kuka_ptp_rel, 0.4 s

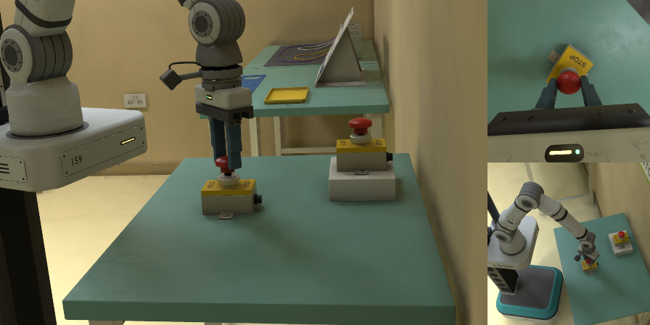R joints 6 28 116 0 35 113, 524 -52 88, 0 0 -100, -87 49 0, 38. Torso joints 539. Camera 1097 -953 382, -50 82 -27, 86 50 -7

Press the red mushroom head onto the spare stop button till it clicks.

PTP_REL {A1 0.01, A2 0.53, A3 0.00, A4 0.00, A5 -0.51, A6 -0.01}
GRIP(28.1)
